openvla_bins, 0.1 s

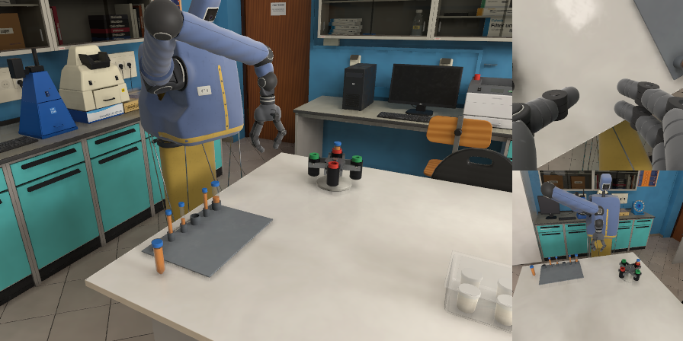R 49 -102 1636, 2 93 38, -93 15 -32, 44, tips 0 -34 176, 15 33 178, -15 33 178. Base. Camera 1666, -2 -93 -38

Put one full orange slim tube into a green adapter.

109 137 118 129 134 131 73 128 128 128 128 128 128 128 128 128 128 128 128
